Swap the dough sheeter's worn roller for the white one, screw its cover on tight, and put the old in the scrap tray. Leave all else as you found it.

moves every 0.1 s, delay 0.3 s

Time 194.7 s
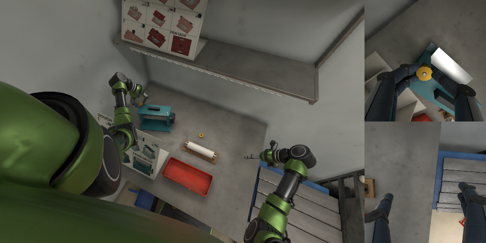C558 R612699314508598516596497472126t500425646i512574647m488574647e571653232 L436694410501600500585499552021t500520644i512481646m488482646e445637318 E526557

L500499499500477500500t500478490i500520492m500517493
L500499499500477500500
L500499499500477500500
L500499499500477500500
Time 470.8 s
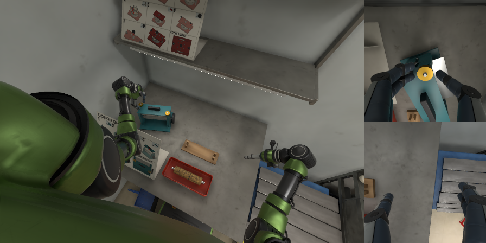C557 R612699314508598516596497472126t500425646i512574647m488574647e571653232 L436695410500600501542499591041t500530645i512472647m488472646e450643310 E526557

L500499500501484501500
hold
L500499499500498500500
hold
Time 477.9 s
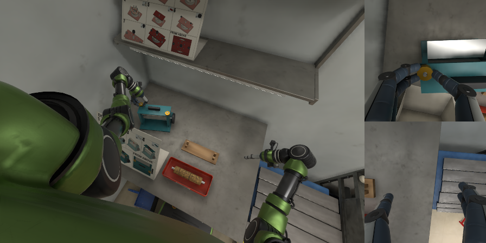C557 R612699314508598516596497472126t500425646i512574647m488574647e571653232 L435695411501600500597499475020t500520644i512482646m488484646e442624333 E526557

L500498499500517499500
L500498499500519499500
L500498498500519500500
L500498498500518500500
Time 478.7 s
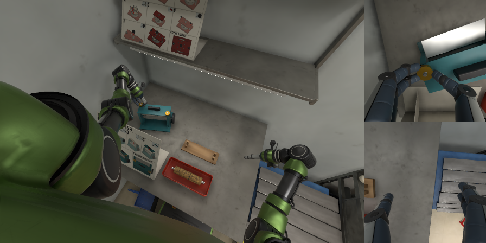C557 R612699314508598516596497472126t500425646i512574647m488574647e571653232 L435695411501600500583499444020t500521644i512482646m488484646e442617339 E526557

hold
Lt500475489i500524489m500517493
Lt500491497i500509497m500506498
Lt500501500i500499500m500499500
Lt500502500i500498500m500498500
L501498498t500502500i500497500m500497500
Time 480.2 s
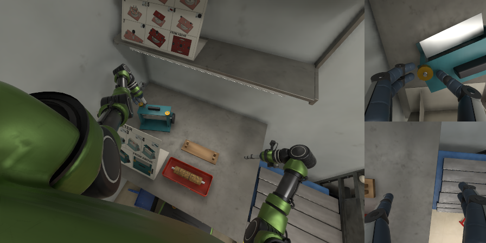C558 R612699314508598516596497472126t500425646i512574647m488574647e571653232 L435695411501600500581499441042t500530645i512471646m488471646e442616340 E526557

L500498498500464500500
L500499498500459500500
L501499498501456500500
L501499498501456500500
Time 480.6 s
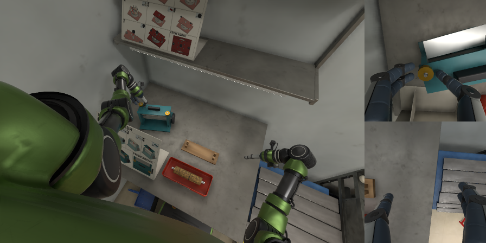C558 R612699314508598516596497472126t500425646i512574647m488574647e571653232 L435695411501600500594499465042t500530645i512471646m488471646e441621335 E526557

L501499498501456500500
L501499498500456500500
L501499498500456500500
L501499498501456500500
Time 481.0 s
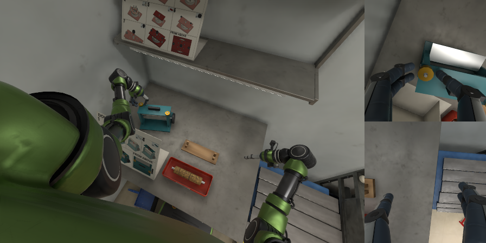C557 R612699314508598516596497472126t500425646i512574647m488574647e571653232 L435695411500600500599499515042t500530645i512471646m488471646e443631325 E526557

L501499498501456500500
L501499498501456500500
L501499498501457500500
L501499498500457500500
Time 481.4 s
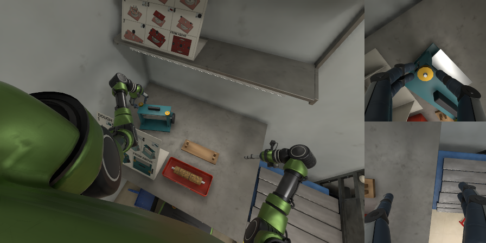C557 R612699314508598516596497472126t500425646i512574647m488574647e571653232 L435695410500600500578499563042t500530645i512471646m488471646e446639317 E526557

L501499499500458500500
L500499500501464500500
L500499500501472500500
L500499500501483501500
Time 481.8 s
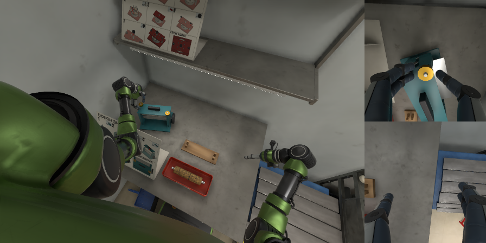C557 R612699314508598516596497472126t500425646i512574647m488574647e571653232 L436695410500600500537500593042t500530645i512471646m488471646e449643311 E526557

hold
hold
L500499499500500500500
hold
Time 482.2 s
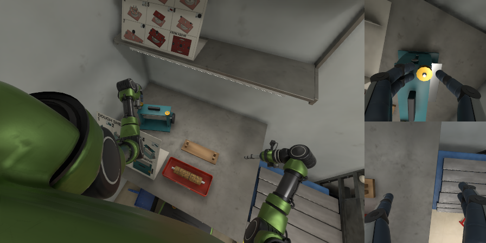C557 R612699314508598516596497472126t500425646i512574647m488574647e571653232 L436695411500600501513499599042t500530645i512471646m488471646e451644309 E526557

hold
Lt500495500i500504500m500504500
hold
Lt500495500i500504500
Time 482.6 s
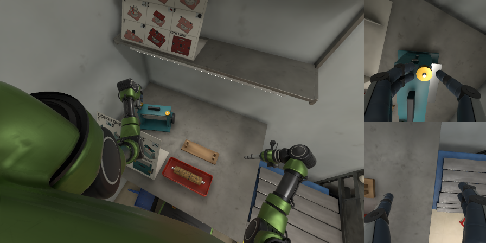C557 R612699314508598516596497472126t500425646i512574647m488574647e571653232 L436695411500600501512499599042t500530645i512471646m488471646e451644309 E526557

Lt500495500i500504500m500504500
Lt500495500i500504500m500504500
Lt500495500i500504500
Lt500495500i500504500m500504500
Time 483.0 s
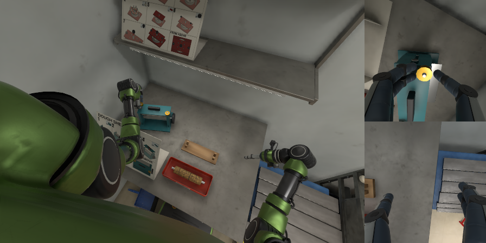C557 R612699314508598516596497472126t500425646i512574647m488574647e571653232 L436695411500600501513499599033t500525645i512475646m488475646e451644309 E526557

Lt500501500i500504500
Li500504500m500499500
Lt500499499i500499500m500499500
Lt500484495i500509497m500510497
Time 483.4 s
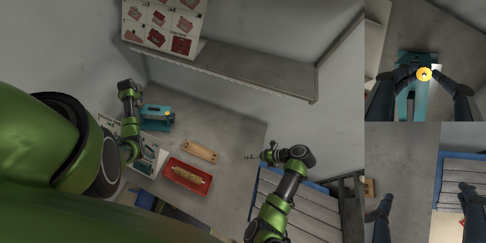C557 R612699314508598516596497472126t500425646i512574647m488574647e571653232 L436695411500600501513499599025t500521646i512480646m488478646e451644309 E526557

Lt500474488i500518493m500519493
L501499498500502500500t500480492i500514495m500515495
L501498498500505500500t500480492i500514495m500516495
L501498497500510500500t500477489i500517493m500519493
L501498497500514500500t500474487i500520492m500522492
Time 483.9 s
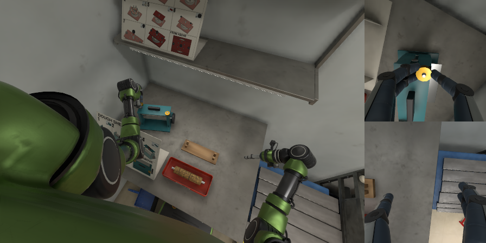C558 R612699314508598516596497472126t500425646i512574647m488574647e571653232 L436695411500600501513499599021t500518645i512482646m488479646e451644309 E526557

L501498497500517500500t500471484i500523490m500524490
L501498497500518500500t500468482i500525489m500526489
L500498497500518500500t500466480i500526488m500527488
L500498497500516500500
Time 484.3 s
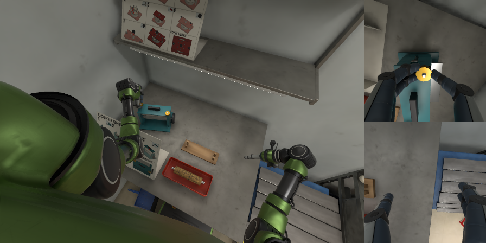C558 R612699314508598516596497472126t500425646i512574647m488574647e571653232 L436695410500600501526499597020t500518645i512482646m488479646e451643309 E526557

L500498497501512500500
hold
hold
hold
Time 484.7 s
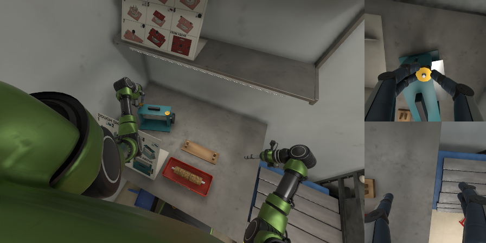C558 R612699314508598516596497472126t500425646i512574647m488574647e571653232 L436695410500600501543499590020t500518644i512483646m488479646e449642311 E526557

hold
L501498497500504500500
L501498497500508500500
L501498497500512500500
L501498497500515500500
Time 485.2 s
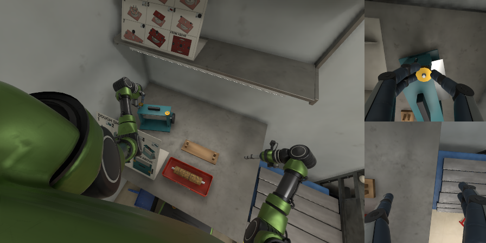C558 R612699314508598516596497472126t500425646i512574647m488574647e571653232 L436695410500600501546499589019t500518644i512483646m488479646e449642311 E526557

L501498497500517499500
L500498496500517499500
L500498496500515500500
L501498496500513500500
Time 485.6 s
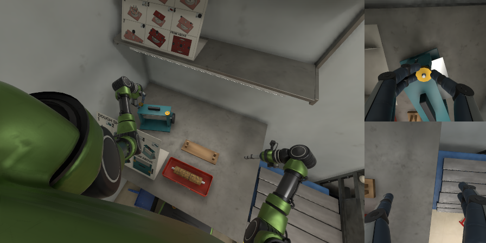C558 R612699314508598516596497472126t500425646i512574647m488574647e571653232 L436695410500600501558499581019t500518644i512483646m488479646e448641313 E526557

L501497496500509500500
hold
hold
hold
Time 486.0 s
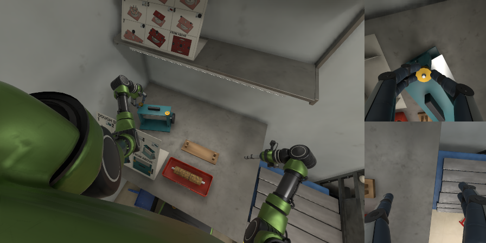C558 R612699314508598516596497472126t500425646i512574647m488574647e571653231 L435695410500600501569499572019t500518644i512483646m488480646e447640314 E526557

L501498496500505500500
L501498496500508500500
L501498496500513500500
L501498496500515500500
L501497496500517500500
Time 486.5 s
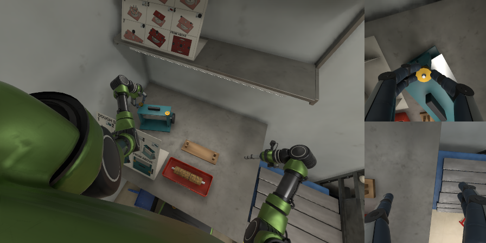C558 R612699314508598516596497472126t500425646i512574647m488574647e571653231 L436695410500600501571499570019t500518644i512483646m488480646e447639315 E526557

L501497495500518500500
L500497495500516500500
L501498495500514499500
Lt500467481i500523489m500528488
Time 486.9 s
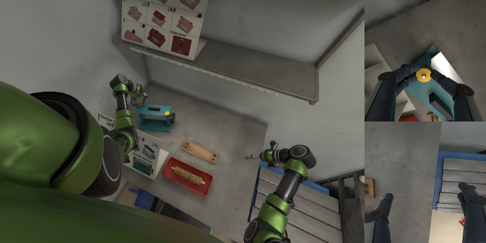C558 R612699314508598516596497472126t500425646i512574647m488574647e571653231 L436695410500600501580499560019t500518644i512483646m488480646e446638317 E526557

Li500518491m500529487
hold
L501497493499502500500
hold
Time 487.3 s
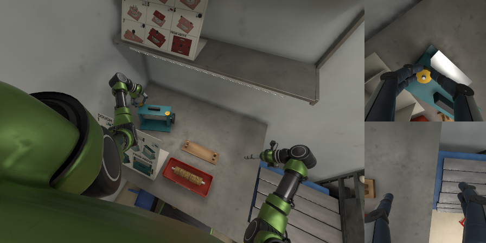C558 R612699313508598516596497472126t500425646i512574647m488574647e571653231 L435695411501600501588499547017t500517644i512488644m488479646e445636318 E526557

hold
Li500517492
L501497493500503500500
L501497493500506500500
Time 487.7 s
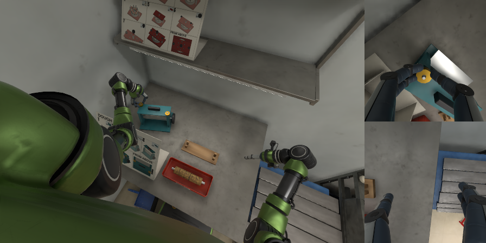C558 R612699313508598516596497472126t500425646i512574647m488574647e571653231 L435695410501600501589499546017t500517644i512488644m488479646e445636319 E526557

L501498493500510500500
L501498493499514500500
L501498493499517499500
L501498493499518499500
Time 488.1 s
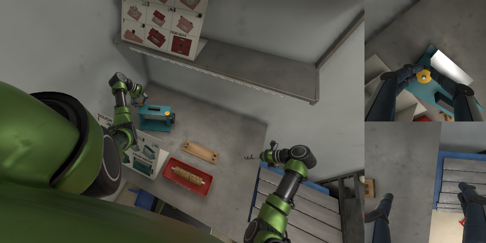C558 R612699313508598516596497472126t500425646i512574647m488574647e571653231 L435695410500600501590499543017t500517644i512488644m488479646e445636319 E526557

L501498493500518499500
L501497492500516500500i500515493m500530486
L501497492500512500500
hold
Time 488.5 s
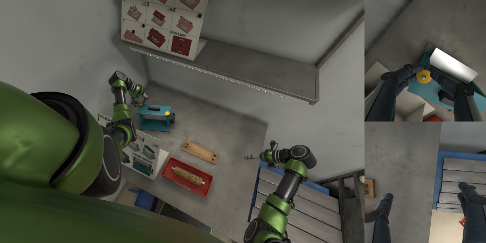C558 R612699313508598516596497472126t500425646i512574647m488574647e571653231 L435695411501600501597499526017t500517644i512489644m488479646e443633322 E526557

L500498492
hold
hold
Lt500474487i500511496m500524491
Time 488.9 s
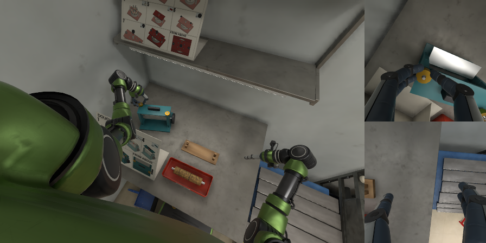C558 R612699313508598516596497472126t500425646i512574647m488574647e571653230 L435695411501600501598499518017t500517644i512489644m488479646e443632323 E526557

Lt500491497i500504499m500509498
Lt500501500i500499500m500499500
Lt500502500i500498500m500498500
Lt500502499i500497499m500497499
Lt500502499i500497499m500496499
L500499495499501500500t500507500i500488501m500493500
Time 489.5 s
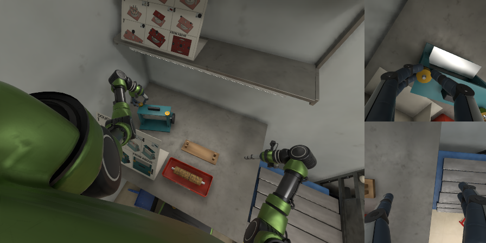C558 R612699313508598516596497472126t500425646i512574647m488574647e571653231 L435695411501600501599499517021t500521645i512487645m488477646e443632324 E526557

Lt500508501i500485502m500496501
Li500485502
Lt500502501i500494501
L501499500500499500500i500500501
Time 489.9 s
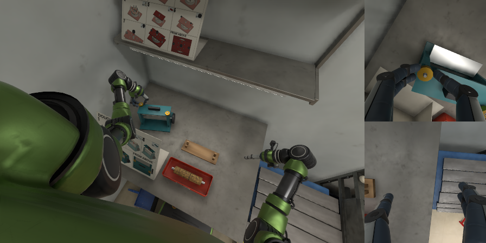C558 R612699314508598516596497472126t500425646i512574647m488574647e571653232 L435695410501600501599499516034t500526645i512478645m488472646e443632325 E526557

L501499500500492500500i500503500
L500499499500484500500i500502500
L500499498500476500500
L500499498500472500500
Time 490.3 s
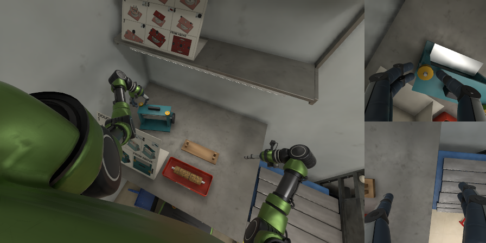C557 R612699314508598516596497472126t500425646i512574647m488574647e571653232 L435695410501600500599499516043t500530646i512469647m488471647e443632325 E526557

L500498498501470500500
L501499499501470500500
L501499499501473500500
L501499499500477500500
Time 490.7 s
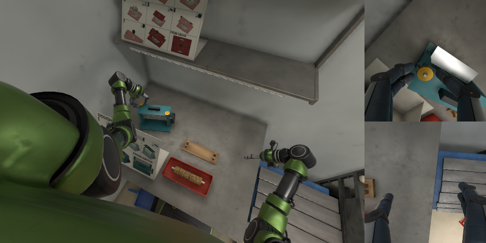C557 R612699314508598516596497472126t500425646i512574647m488574647e571653232 L435695410501600500591499542042t500530646i512471647m488471647e444636320 E526557

L501499499500485500500
hold
hold
L500499498
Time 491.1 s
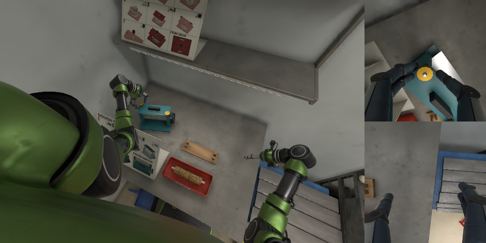C557 R612699314508598516596497472126t500425646i512574647m488574647e571653232 L436695410501600501575499566042t500530646i512471647m488471647e446639316 E526557

hold
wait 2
Lt500495500i500505500m500504500
Lt500494500m500505500
Lt500494500i500505500m500505500
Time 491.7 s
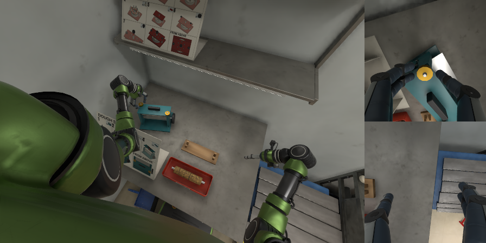C557 R612699314508598516596497472126t500425646i512574647m488574647e571653232 L436695410501600501571499571042t500530646i512471647m488471647e447640315 E526557

Lt500494500i500505500m500505500
Lt500494500i500505500m500505500
Lt500494500i500505500m500505500
Lt500499499i500505500m500505500
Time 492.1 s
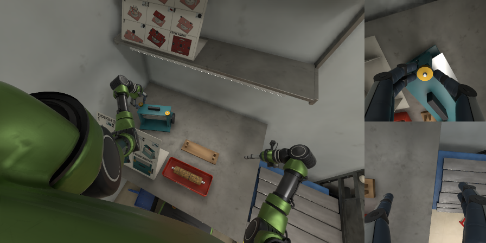C557 R612699314508598516596497472126t500425646i512574647m488574647e571653232 L436695410501600501571499570029t500523646i512476647m488477647e447640315 E526557

Lt500497499i500501500m500501500
Lt500484493i500511496m500510496
Lt500470486i500521492m500520492
Lt500462478i500528487m500528487
L500498498500504500500t500464479
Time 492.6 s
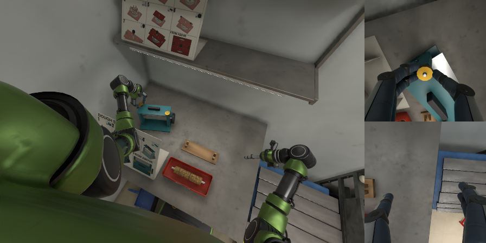C557 R612699314508598516596497472126t500425646i512574647m488574647e571653232 L436695410501600501571499570023t500521646i512481647m488481647e447640315 E526557

L499498498500508500500
L499498498500512500500t500466480
L499498498501515500500i500527487
L499498498501516500500
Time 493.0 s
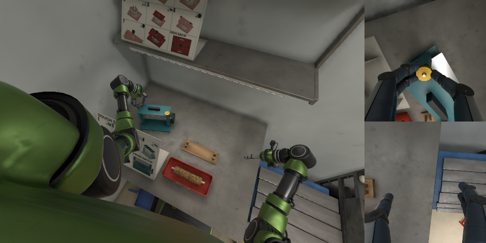C558 R612699314508598516596497472126t500425646i512574647m488574647e571653232 L436695410501600501573499568019t500518645i512482646m488482646e446639315 E526557

L499498498501514500500
L499498499500510500500
hold
hold
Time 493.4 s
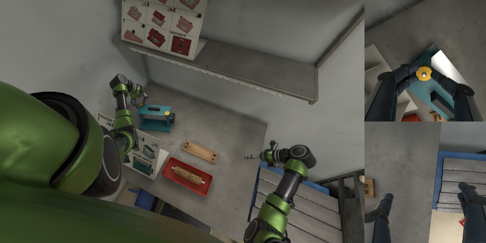C557 R612699314508598516596497472126t500425646i512574647m488574647e571653232 L436695410501600501583499556019t500518644i512481646m488482646e445638318 E526557

L498498499
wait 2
Lt500481492i500515495m500514495
Lt500499500i500501500m500501500
Lt500501500i500499500m500499500
Lt500502500i500498500m500497500
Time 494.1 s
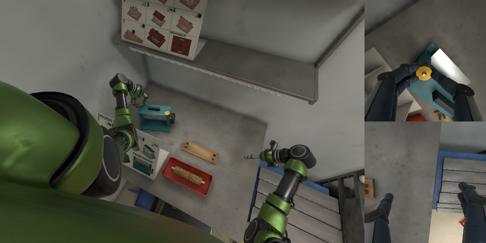C557 R612699314507598516596497472126t500425646i512574647m488574647e571653232 L436695410501600500585499553019t500518644i512481646m488482646e445637318 E526557

Lt500502500i500497500m500496500
Lt500507500i500492500m500492500
Lt500510500i500491500m500490500
Lm500492500
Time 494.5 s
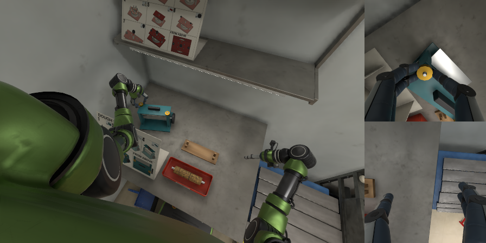C557 R612699314508598516596497472126t500425646i512574647m488574647e571653232 L436695410501600500586499552026t500522645i512479647m488479646e445637319 E526557

Lt500504500m500496500
hold
hold
hold
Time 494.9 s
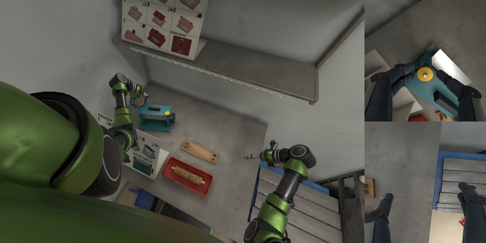C557 R612699314508598516596497472126t500425646i512574647m488574647e571653232 L435695410501600501586499551045t500532645i512470647m488470646e445637319 E526557

L500494499m500499500
L500489499t500502500i500497500m500497500
L500483498
L501479497t500504500i500496500m500496500
L502475494t500505500i500495500m500495500
L505472492
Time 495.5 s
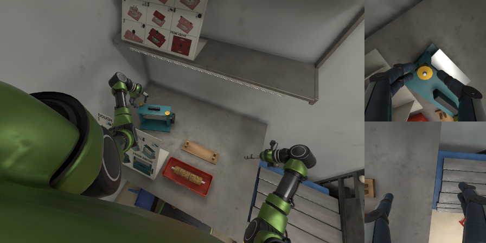C557 R612699314508598516596497472126t500425646i512574647m488574647e571653232 L435693411501600501586499551047t500533645i512468647m488468646e445637319 E526557

L509465487t500511500i500490500m500489500
L515460482t500504500i500496500m500496500
L525463477500502500500t500510500i500490500m500490500
L534472474500503500500t500503500i500496500m500496500
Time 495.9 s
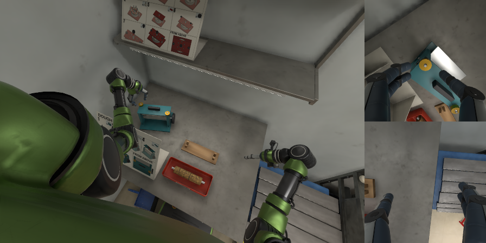C557 R612699314508598516596497472126t500425646i512574647m488574647e571653232 L437683409501600501586499551060t500539645i512462647m488462647e446638317 E526557

L543482472499504500500t500510500i500490500m500490500
L548487471499504500500t500504500i500496500m500496500
L551489471499504500500t500509500i500491500m500491500
L552490470500505499500t500504500i500496500m500496500
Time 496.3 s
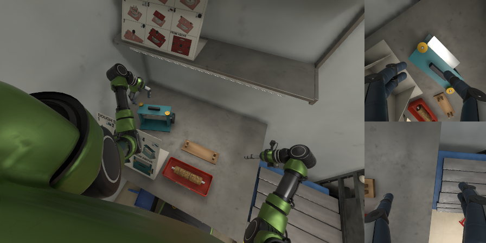C557 R612699314508598516596497472126t500425646i512574647m488574647e571653232 L446673401501600501587499549076t500547646i512454647m488454647e450642312 E526557

L551490470500505499500t500509500i500491500m500491500
L550490469500505499500t500504500i500496500m500496500
L549491469500504500500t500508500i500492500m500492500
L549491470500504500500t500504500i500495500m500495500
